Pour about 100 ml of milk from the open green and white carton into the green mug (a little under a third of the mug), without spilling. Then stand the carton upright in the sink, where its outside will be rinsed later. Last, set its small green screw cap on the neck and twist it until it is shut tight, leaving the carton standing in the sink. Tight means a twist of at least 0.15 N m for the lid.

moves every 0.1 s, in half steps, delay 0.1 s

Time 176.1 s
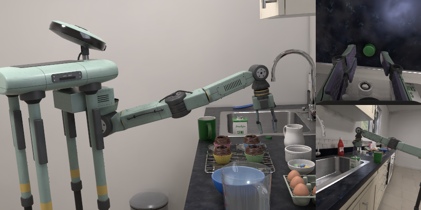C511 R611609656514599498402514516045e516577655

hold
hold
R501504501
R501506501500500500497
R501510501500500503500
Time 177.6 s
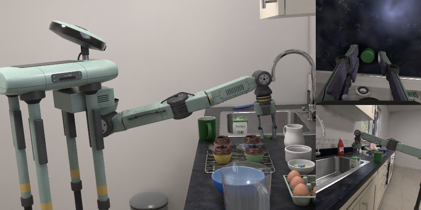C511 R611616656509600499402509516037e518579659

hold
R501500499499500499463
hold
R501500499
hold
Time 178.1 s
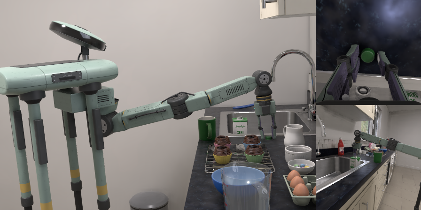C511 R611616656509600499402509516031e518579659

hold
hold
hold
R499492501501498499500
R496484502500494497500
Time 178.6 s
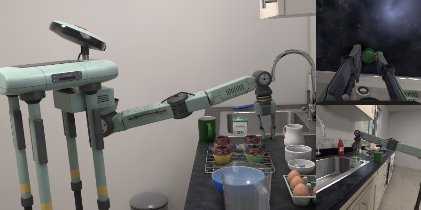C511 R611616656509600499402509516026e518579660

R493474502500490494500
R490470505500486492500
R489466509500478492500
R487462515498470496500
R485466522497464500500
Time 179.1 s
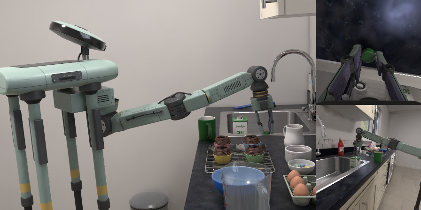C511 R609610657515599499401515505025e515578650

R487472526496464502500
R489476527496464504500
R489474527496462504500
R489478527496464504500
R489482527493464505500
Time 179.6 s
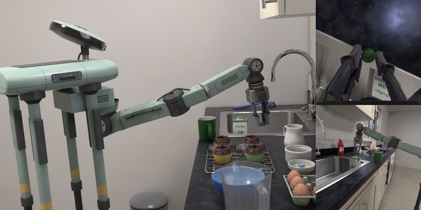C511 R606602663513599501405513472025e514574652

R489486530493464505500
R490488532495464506500
R489488533496464504500e509500519
R489490533496464504500e506502517
R487494532496464504500
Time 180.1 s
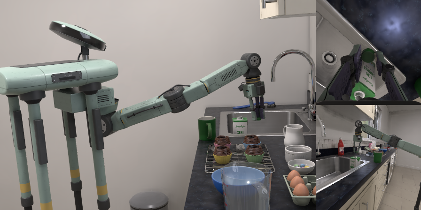C511 R603598672509600499419507442025e515572657

R489494533496464504500
R487496535497464503500
R487500535499462504500
R486502533500462503500
R486502533500464503500
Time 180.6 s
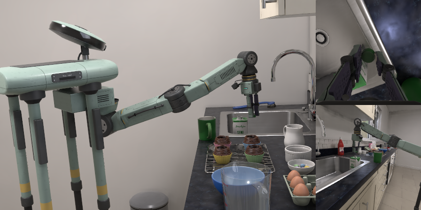C511 R600596680506600499443503418025e516571659

R486500530500464503500
R486498530499464504500
R487498532499462504500e496490507
R487498532499462501500e497488503
R487500529500464503500e499494504
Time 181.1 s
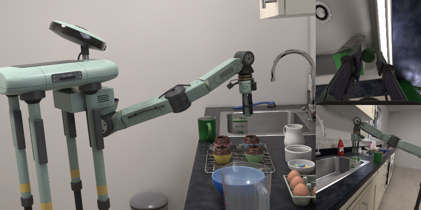C511 R596597689503600500473501404025e516571660

R487500529500464503500
R489500530500464503500
R487500532499462501500
R487502529499464501500
R490502526500464503500
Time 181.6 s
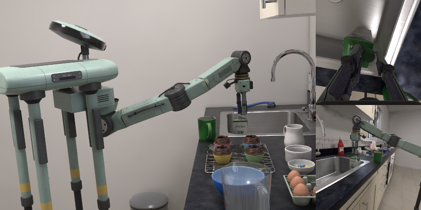C511 R593596697502600500507500400025e517570661

R490502523500468503500
R492502520500472503500
R494502516499478501500
R495502512500486500500
R495500506500492500500
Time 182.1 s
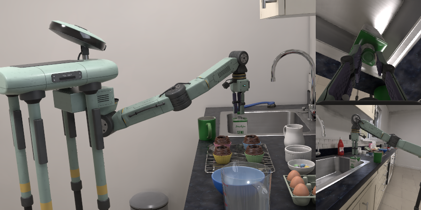C511 R591597702500600500532500405025e517571664

hold
R500500500e497492500
hold
hold
R501502499
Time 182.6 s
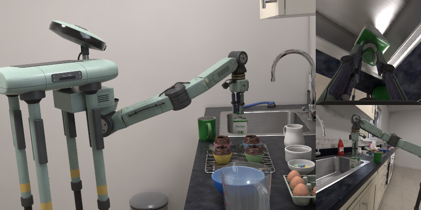C511 R590597703500600500537500407025e517570663

R503506497
R503508497
R501510496
R500508497
R499506499
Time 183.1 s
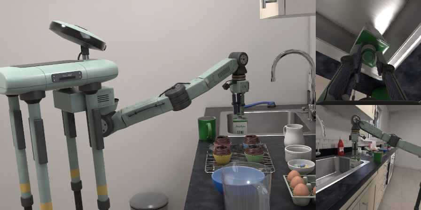C511 R591599703500600500537500407025e517571663

hold
hold
hold
R501502499
R501504499
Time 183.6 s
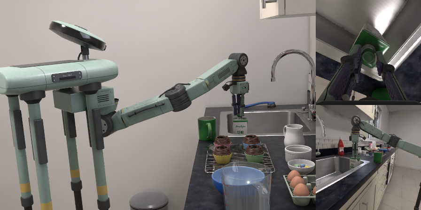C511 R590599703500600500537500407025e517571662

R500506500
hold
R500504500
R501506499
R501506499
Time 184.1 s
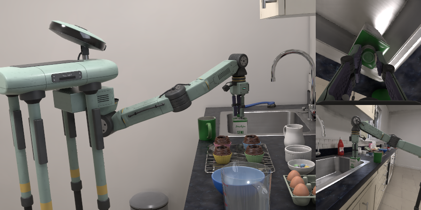C511 R591600702500600500537500407025e517572662

R501504499
hold
hold
hold
R500504500
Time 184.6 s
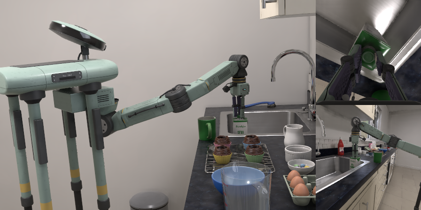C511 R591601702500600500537500407025e517572661

hold
R500506500
hold
hold
R500506500500512500500
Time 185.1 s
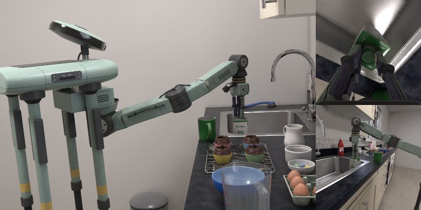C511 R591601702500600500537500407025e517572661

R500506500500526500500
R500506500500544500500
R500506500499560501500
R501506501499578501500e494488500
R500508503499590501500
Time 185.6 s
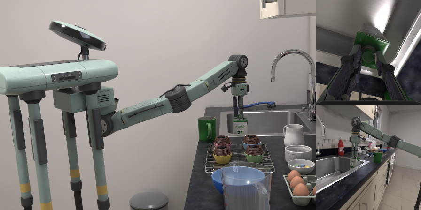C511 R591601702500600500509500400025e517572661

R500508500500598500500
R500508500500598500500
R500508500499598501500
R500508500499598501500
R500508500499596501500
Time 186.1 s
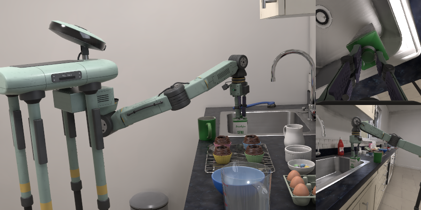C511 R591601702500600500438501422025e516569660

R500508500500598500500
R500510500501598501500
R500510500500592503500
R500510500500558503500
hold
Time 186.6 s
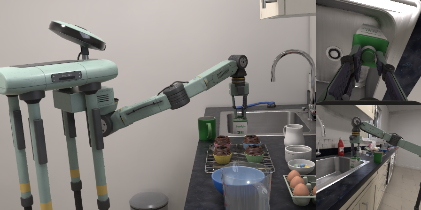C511 R591601702501600501400501505025e515568660

R500510500499504501500
hold
R500510500499506501500
R500510500501530501500
R500510500501558501500
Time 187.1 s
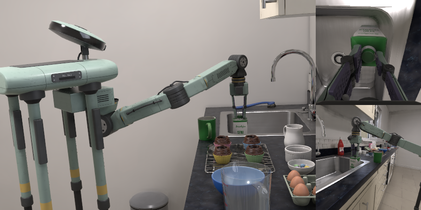C511 R591601702501600500401501516025e515568660

R500510500500578503500
R500510500500590503500
R500510500500596503500
R499510499500598503500
R500512500500598503500
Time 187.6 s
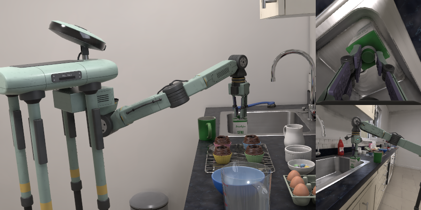C511 R591601702501600500427500568025e515567660

R500512500500598500500
R500512500500598500500e496490499
R500512500501598501500
R500512500501598501500
R500512500501590501500
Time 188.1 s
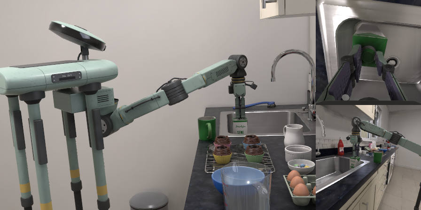C511 R590601702501600500515500599025e514564661

R500512500500558503500
R500512500500524503500
hold
hold
R501512501500520500500
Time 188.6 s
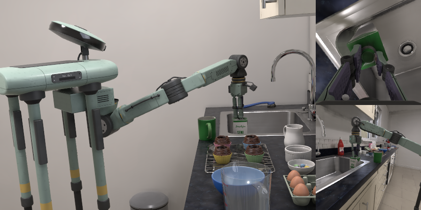C511 R590601702500600500555500584025e513563661

R500512503500542500500
R499512501501568501500
R499512501501586501500
R500512500500594500500
R501512501500592500500
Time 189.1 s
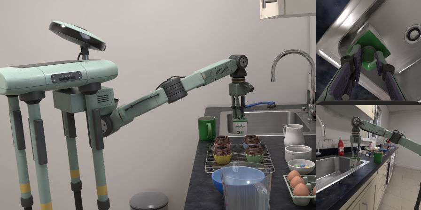C511 R590601702500600500581500559025e513562661

R501512501500574500500
R500512500501550501500
R500512500500526500500
hold
hold
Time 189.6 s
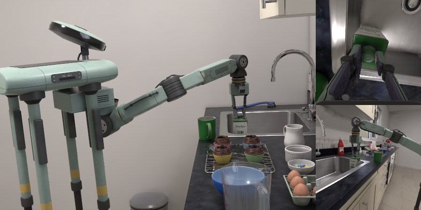C511 R590601702500600500600500500025e512560662

R500512500500524500500
R500512500500550500500
R500512500500574500500
R501512501499584501500
R501514501499578501500
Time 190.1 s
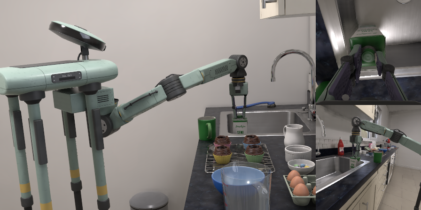C511 R590601702501600500594499467025e512559662

R500514500500564500500
R500514500500538500500
hold
R501514501499504501500
hold
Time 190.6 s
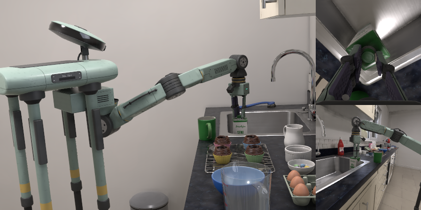C511 R590601702500600500571500429025e511558662

hold
R500510500
R499506501
R499502501
R499500501
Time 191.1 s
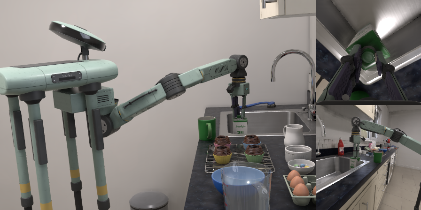C511 R590601702500600500570500429025e511558663

hold
R499500501500500500515
hold
hold
hold
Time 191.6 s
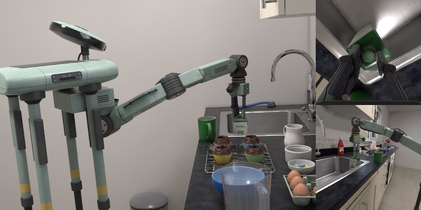C511 R590601703500600500570500428032e511558663

hold
hold
hold
hold
R501502499500484500500
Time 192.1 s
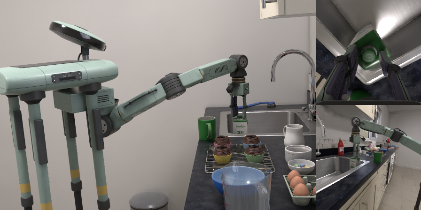C511 R590601703500600500570500429041e511558663

R501504499500466500500
R501504499500446500500
R501502501500428500500
R501500501500408500500
R500500500500396500500
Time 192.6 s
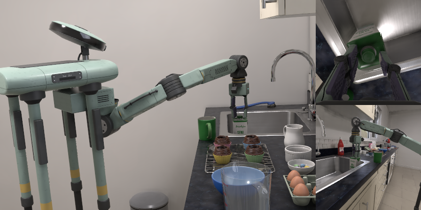C511 R590602702500600500588500452041e512559662

R500500500500388500500
R501500499500388500500
R500500500500386500500
R500502500500384500500
R500500500500386500500
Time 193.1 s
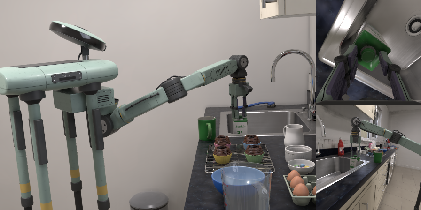C511 R591602702500600500585500553041e513562661

R501500499500384500500
R501500501500386500500
R501502501500384500500
R499500501500386500500
R500500500500388500500
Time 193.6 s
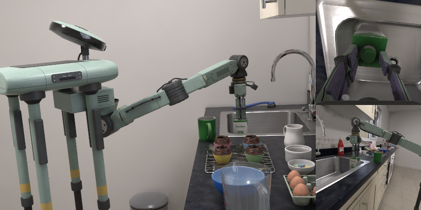C511 R591602702500600500507500600041e514565661

R500500500500386500500
R500502500500388500500
R500500500500384500500
R500498500500384500500
R500500500500386500500
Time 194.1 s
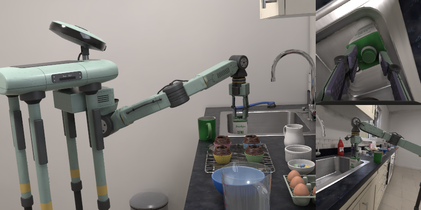C511 R591602702500600500419500558041e515567661

R500500500500384500500
R500500500500384500500
R500500500500386500500
R500502500500388500500
R500502500500384500500
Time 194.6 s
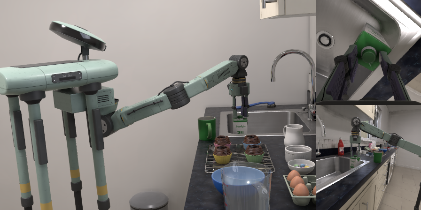C511 R591602702500600500409500460041e516569661

R499500501500386500500
R499500501500386500500
R500500500500398500500
R500500500500410500500
R500500500500430500500
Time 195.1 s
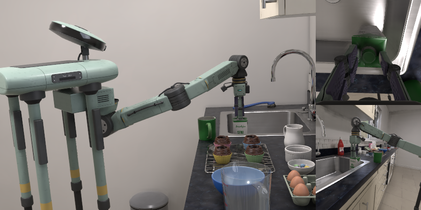C511 R591602703500600500496500400041e516570661

R500500500499452499500
R500500500499474499500
R500500500500492500500
hold
R500500500500500500500
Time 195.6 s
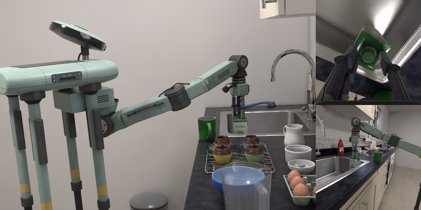C511 R591602703500600500534500406041e516570661

R500500500500500500495
R500502500
R500504500500500500460
hold
hold
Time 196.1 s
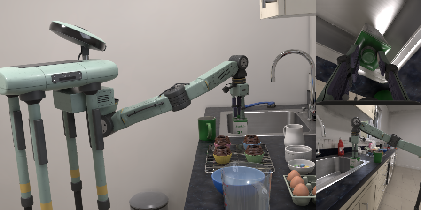C511 R591602703500600500534500406032e516571661

hold
hold
hold
hold
hold
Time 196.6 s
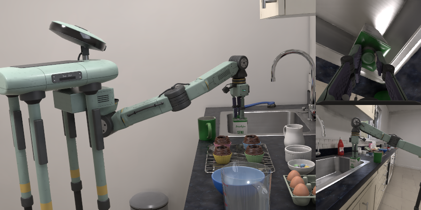C511 R591602702500600500534500406025e516571661

hold
hold
R500500500500508500500
R500500500500518500500
R500500500500530500500
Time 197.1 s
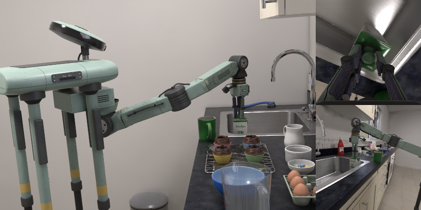C511 R591602702500600500532500405025e516571661

R500500500500544500500
R500500500500558500500
R500500500500572500500
R500500500500584500500
R500502500500590500500
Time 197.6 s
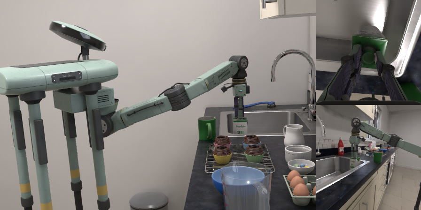C511 R591602702500600500495500400025e516570661

R500502500500594500500
R500502500500596500500
R501502499500596500500
R501502499500596500500
R500502500500598500500
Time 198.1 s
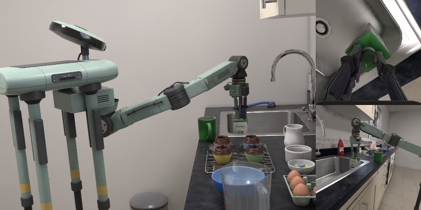C511 R591602702500600500418500443025e516569660

R500502500500592500500
R500502500500576500500
R500502500500558500500
R500502500500532500500
hold
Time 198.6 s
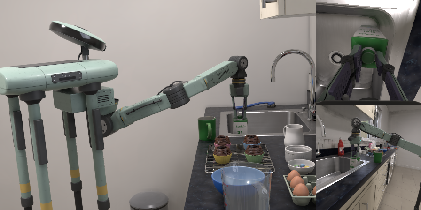C511 R591603702500600500400500509025e515568660

hold
R503502500500522500500
R503502500500548500500
R500502500500574500500
R500502500500588500500
